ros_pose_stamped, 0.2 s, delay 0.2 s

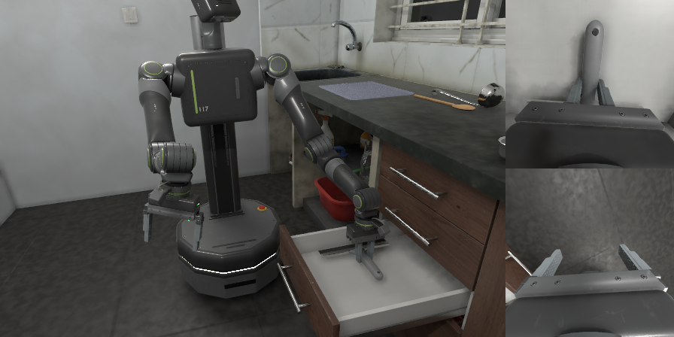R 671 -205 662, 7 -21 -98, -35 -92 17, 110. L 580 379 411, 9 0 -100, 0 -100 0, 28. Camera 1353 -128 1120, -90 18 -40, 21 98 -5
right_pose: {position: {x: 0.6711, y: -0.2047, z: 0.6621}, orientation: {x: 0.979, y: -0.174, z: 0.053, w: 0.098}}
right_gripper: {position: 0.1100}
left_pose: {position: {x: 0.5805, y: 0.3786, z: 0.4109}, orientation: {x: 0.999, y: 0.000, z: 0.043, w: 0.001}}
left_gripper: {position: 0.0283}

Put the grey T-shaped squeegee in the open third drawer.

right_pose: {position: {x: 0.6710, y: -0.2049, z: 0.6620}, orientation: {x: 0.979, y: -0.174, z: 0.052, w: 0.098}}
left_pose: {position: {x: 0.5801, y: 0.3796, z: 0.4032}, orientation: {x: 0.999, y: 0.000, z: 0.043, w: 0.002}}
left_gripper: {position: 0.0433}
